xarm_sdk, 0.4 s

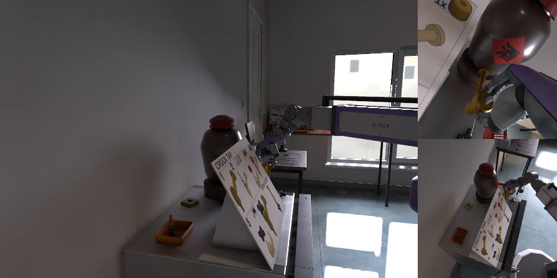R 491 -462 1016, -1 2 -100, 92 -39 -2, 30, tips 14 24 122, 24 69 123, 6 68 122, -9 29 71, -16 30 61. Base. Camera 594 729 1324, 10 -98 -16, -99 -10 -2
arm.set_servo_cartesian([490.6, -462.2, 1016.1, -179.0, -0.5, 67.1])
arm.set_gripper_position(270)
arm.move_thumb(13.9, 23.7, 122.0)
arm.move_index(24.0, 68.7, 123.2)
arm.move_middle(5.8, 67.8, 122.5)
arm.move_ring(-8.5, 29.3, 71.1)
arm.move_little(-16.4, 30.2, 61.3)
base.move(0.0, 0.0, 0.0)

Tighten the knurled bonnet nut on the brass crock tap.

arm.set_servo_cartesian([489.8, -461.4, 1016.5, -180.0, 0.2, 13.0])
arm.set_gripper_position(135)
arm.move_thumb(17.2, 39.7, 117.0)
arm.move_index(23.0, 58.8, 121.2)
arm.move_middle(6.2, 60.8, 120.5)
arm.move_ring(-8.5, 28.0, 65.9)
arm.move_little(-16.4, 30.7, 58.6)
